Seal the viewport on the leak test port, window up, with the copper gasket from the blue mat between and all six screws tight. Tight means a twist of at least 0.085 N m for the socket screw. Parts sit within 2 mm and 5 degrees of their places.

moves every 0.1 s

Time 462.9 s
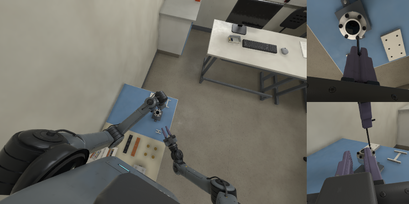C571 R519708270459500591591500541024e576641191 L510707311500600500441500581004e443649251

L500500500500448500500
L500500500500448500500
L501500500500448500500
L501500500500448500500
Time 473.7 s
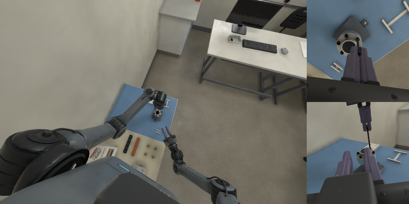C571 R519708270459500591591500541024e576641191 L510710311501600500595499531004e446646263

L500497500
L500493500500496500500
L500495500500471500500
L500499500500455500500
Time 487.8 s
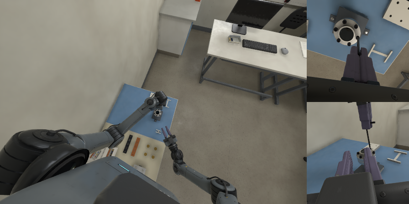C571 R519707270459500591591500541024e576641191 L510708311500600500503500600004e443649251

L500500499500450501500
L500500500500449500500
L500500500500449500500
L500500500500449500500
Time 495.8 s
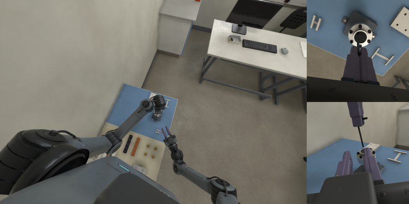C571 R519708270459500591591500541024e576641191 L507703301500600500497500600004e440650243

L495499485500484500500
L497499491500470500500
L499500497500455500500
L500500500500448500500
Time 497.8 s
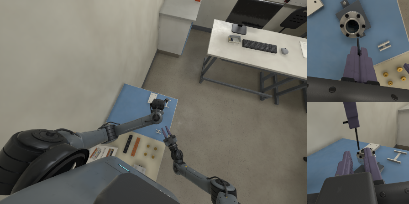C571 R519708270459500591591500541024e576641191 L506702298500600500560500420004e435649256

L500500500
L500500500500499501500
L500500500500500500500
L500501501
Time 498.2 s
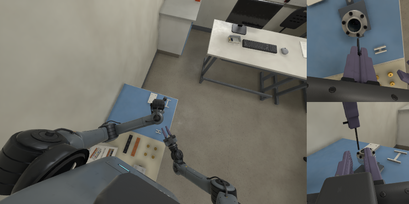C571 R519708270459500591591500541024e576641191 L506702298500600500568500426004e436649257

L500507501
L500513501
L500514500
L501512499
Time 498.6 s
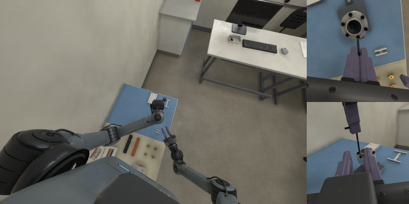C571 R519708270459500591591500541024e576641191 L506707298500600500567500426004e439649252

L500510499
L500507499
L500504500
hold
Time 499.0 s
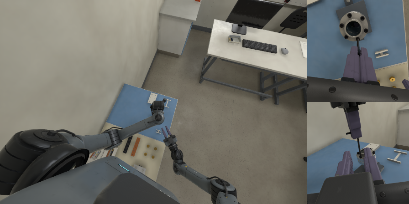C571 R519708270459500591591500541024e576641191 L506710298500600500567500426004e441649248

hold
L500501500500522500500
L500501500500545500500
L500501500500553500500
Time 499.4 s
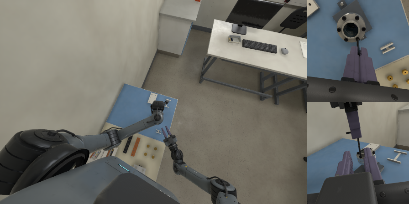C571 R519708270459500591591500541024e576641191 L506710298500600500540500408004e439650248

L500501500500553500500
L500501500500553500500
L499501499500553500500
L499500499500553500500
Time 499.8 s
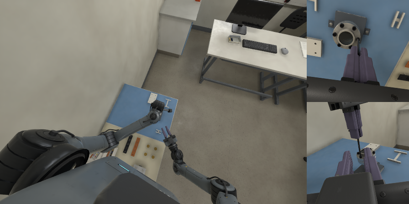C571 R519708270459500591591500541024e576641191 L506710297500600500462500408004e436650245

L499500499500553500500
L499500500500553500500
L499500500500553500500
L499500500501552501500
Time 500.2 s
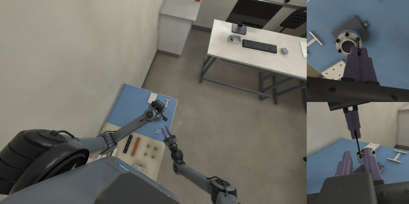C571 R519708270459500591591500541024e576641191 L506710297501600499406500465004e434650243

L499500500501552501500
L499500500500553500500
L499500500500553500500
L499500500500552500500
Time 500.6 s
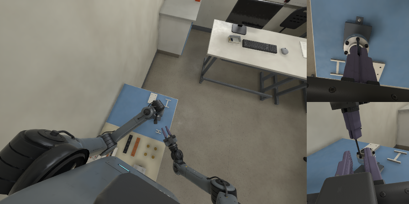C571 R519708270459500591591500541024e576641191 L506710297500600500410500543004e434650242

L499500500500552501500
L500500500500552501500
L499500501500553500500
L499500501500553500500
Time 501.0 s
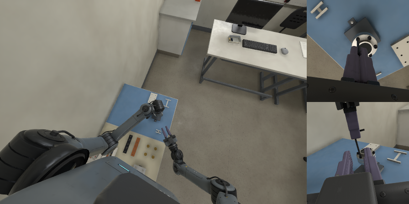C571 R519708270459500591591500541024e576641191 L506710297500600500468500595004e435650243

L499500501500553500500
L499500501500553500500
L500500501500553500500
L500500501500553500500
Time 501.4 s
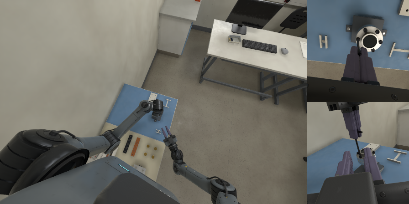C571 R519708270459500591591500541024e576641191 L505710297500600500547500588004e438650245

L500500501501553500500
L500500501501553500500
L500500501500549500500
L500500502500531500500
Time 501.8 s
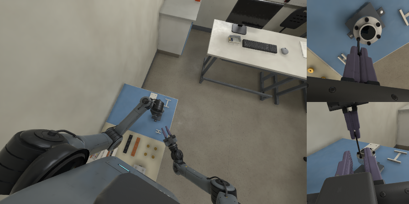C571 R519708270459500591591500541024e576641191 L505710297500600500595500530005e442649249

hold
hold
L501500501500493500500
L501500501500486500500
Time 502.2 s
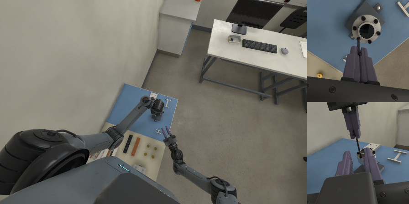C571 R519708270459500591591500541024e576641191 L505710297500600500597500523005e442649249

L500497501501488500500
L499493500501490500500
L499494500500475500500
L500497500500456500500
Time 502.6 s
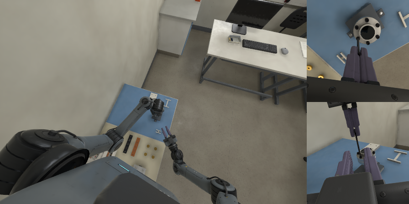C571 R519708270459500591591500541024e576641191 L505708298500600500587500549004e442649246

L499499499500447500500
L500498499500449500500
L503493501500464500500
L507489504500479500500
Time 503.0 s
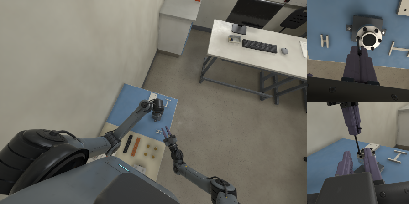C571 R519708270459500591591500541024e576641191 L506707298500600500534500594004e440650243

L512489507500486500500
L515492510501486500500
L516495510501486500500
L516496511500486500500
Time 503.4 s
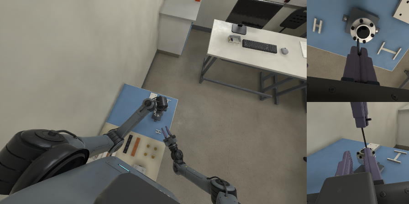C571 R519708270459500591591500541024e576641191 L512703301500600500512500599004e444649246

L516498510500486500500
L514498508500484500500
L507499504500472500500
L503499501500458500500
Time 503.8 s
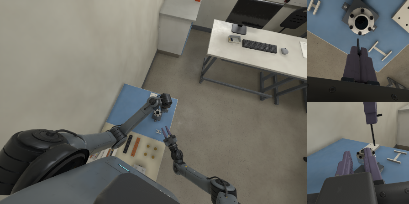C571 R519708270459500591591500541024e576641191 L517702305500600500489500599004e447648251

L500500499500451500500
L500500499501450500500
L500500500501451500500
L501500500500451500500
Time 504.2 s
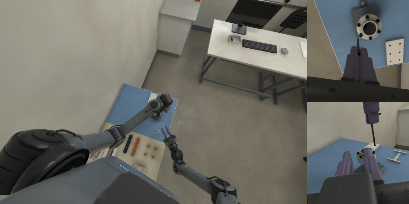C571 R519708270459500591591500541024e576641191 L517702305500600500419500559004e445648251

L501500500500450500500
L501500500501450500500
L501500500501450500500
L501500500500450500500
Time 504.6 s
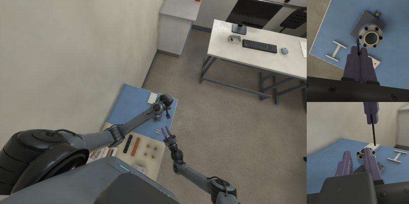C571 R519708270459500591591500541024e576641191 L518702305500600500400500495004e445648252

L501500501500450500500
L500500501500451500500
L500500500500451500500
L500500500500450500500
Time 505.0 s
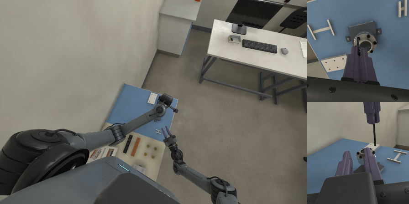C571 R519708270459500591591500541024e576641191 L518702305500600500439500421004e446648254

L501500501500450500500
L500500501500450500500
L500499501500450501500
L500500500500450501500
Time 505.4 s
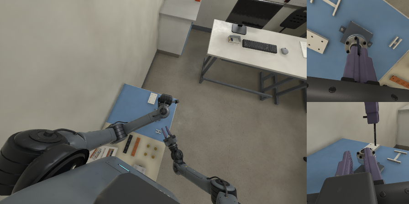C571 R519708270459500591591500541024e576641191 L518702305500600500511500401004e449647257

L500500501500451500500
L500500500500454500500
L500500500500471501500
hold
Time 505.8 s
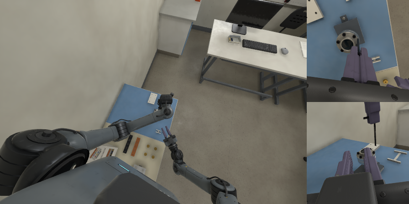C571 R519708270459500591591500541024e576641191 L518702305500600500568500426004e452645259

hold
hold
L495507502
L491514503
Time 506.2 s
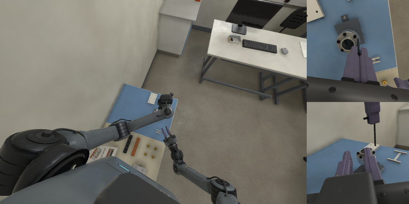C571 R519707270459500591591500541024e576641191 L517703306500600500568500427004e453645259

L493515501
L499512500
L501509500
L500507500
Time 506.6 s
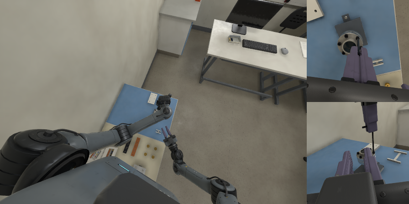C571 R519708270459500591591500541024e576641191 L516709306500600500568500427004e455646253

L499504500
hold
hold
L500497499
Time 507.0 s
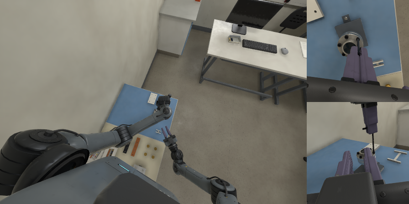C571 R519708270459500591591500541024e576641191 L515710306500600500568500427004e456646252

L500492500500500500500
L502489500
L504487499
L506486498
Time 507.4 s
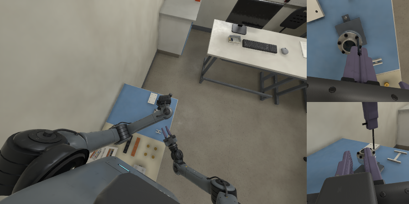C571 R519708270459500591591500541024e576641191 L516706306500600500568500427004e454646256

L505488498
L503492499
hold
L500500500
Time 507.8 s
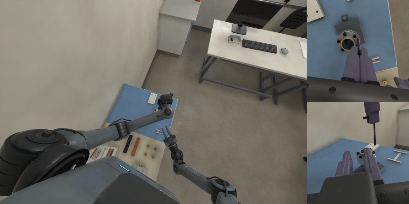C571 R519708270459500591591500541024e576641191 L518702305500600500568500427004e452645260

hold
hold
hold
L496508501
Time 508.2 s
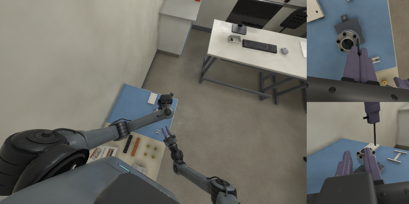C571 R519708270459500591591500541024e576641191 L518702305500600500568500427004e452645260

L492514503
L494515502
L498512501e503501488
L500510499
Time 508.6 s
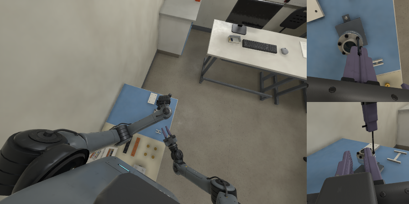C571 R519708270459500591591500541024e576641191 L515709306500600500568500427004e454646254

L500507499
L500504500
hold
hold
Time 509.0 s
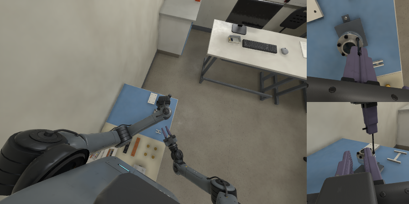C571 R519708270459500591591500541024e576641191 L516710306500600500568500427004e455646252

L500501500500522500500
L500501500500544500500
L499501500500552500500
L499501499500552500500
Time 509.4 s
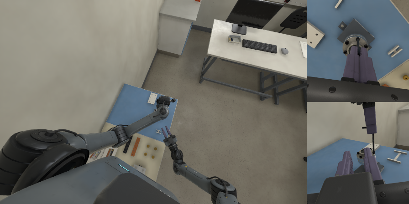C571 R519708270459500591591500541024e576641191 L516710306500600500522500403004e451647252

L499501499500552500500
L498501500500553500500
L498501500500553501500
L498500501500553501500
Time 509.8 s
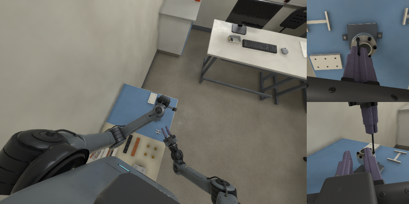C571 R519708270459500591591500541024e576641191 L516710306500600500438500422004e446648251

L498501501500553500500
L499501501500552500500
L499500501501552501500
L499500502501553500500
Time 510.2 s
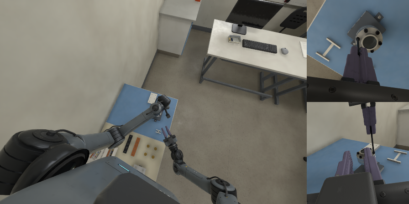C571 R519708270459500591591500541024e576641191 L515710306500600500401500490004e444649250

L499500502500553500500
L500500502501552500500
L501500501501552500500
L501500501501553500500
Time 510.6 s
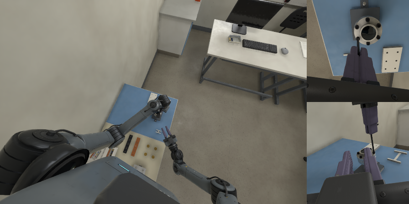C571 R519708270459500591591500541024e576641191 L515710306500600500417500555004e444648251

L501500501500553500500
L500500501500552500500
L500500500500552500500
L500500500500552500500e503497512
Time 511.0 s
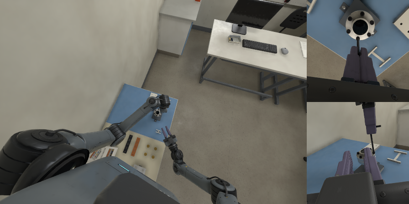C571 R519707270459500591591500541024e576641191 L516710306500600500492500600004e445648254

L500500500500552500500
L499500501500552500500
L499500500500551500500
L499500501500551500500
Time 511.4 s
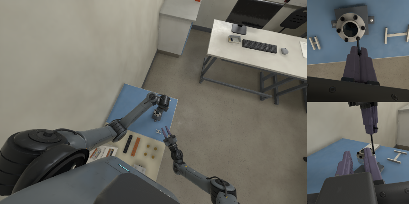C571 R519708270459500591591500541024e576641191 L515710306500600500558500581004e447646259

L500500501500552500500
L500500501500548500500e501498510
L499500501501530500500
hold
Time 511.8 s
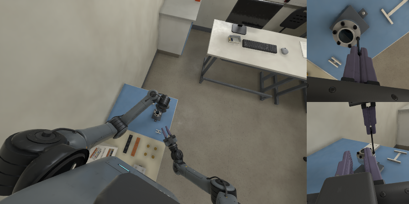C571 R519708270459500591591500541024e576641191 L515710306500600500596500529004e448645264

hold
hold
L500500501500492501500
L500500501500485501500
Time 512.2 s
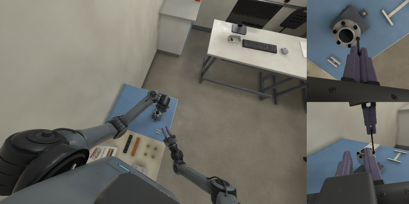C571 R519708270459500591591500541024e576641191 L515710306500600499593500536004e448645263

L500497501500488500500
L499493500501491500500
L500494500501475500500
L501497500500456500500
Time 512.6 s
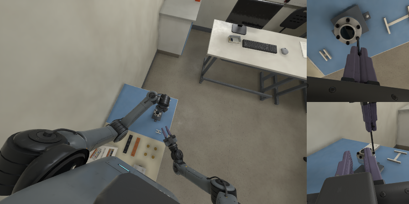C571 R519708270459500591591500541024e576641191 L515708306500600500577500564004e449646259

L500499499500447500500
L499498500501449500500
L495493499500464500500
L491489498500480500500
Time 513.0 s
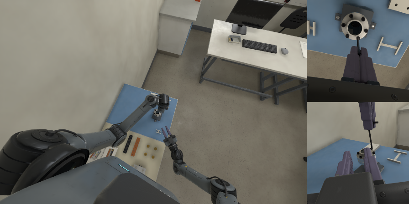C571 R519708270459500591591500541024e576641191 L514706305500600500524500597004e447648253

L487490497500486500500
L482493497500486500500
L480495496500485500500
L480497496500485500500
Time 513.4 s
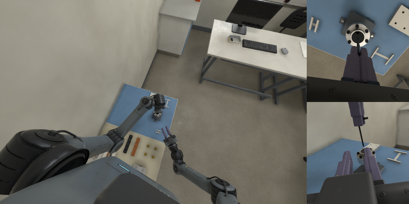C571 R519708270459500591591500541024e576641191 L506703304500600500501500600004e444649246

L482498496500486500500
L485498497500485500500
L491499498500472501500
L497500500500458501500
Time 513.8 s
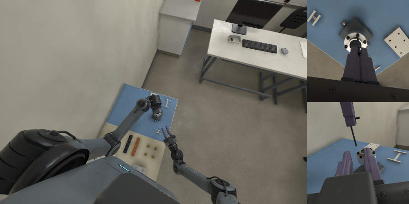C571 R519708270459500591591500541024e576641191 L501702303500600500465500594004e439650241

L500500500500452500500
L500500500501450500500
L500500500501450500500
L500500500500450500500
